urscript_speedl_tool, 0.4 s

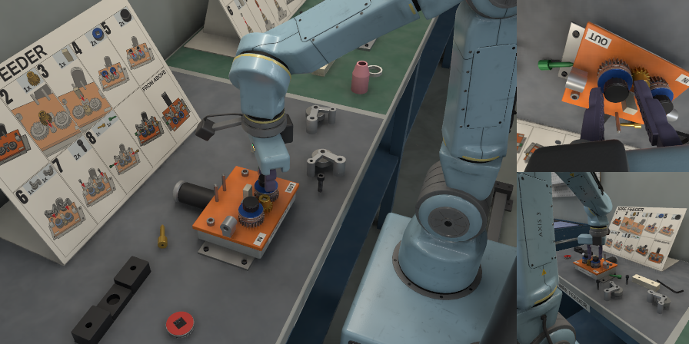R -5 611 702, -1 100 0, 22 0 -97, 32. Camera 698, -2 66 75, 100 3 0

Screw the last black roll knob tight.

speedl(in_tool([-0.019, 0.005, -0.008, -0.01, 0.00, -1.37]), a=5)
rq_move(143)
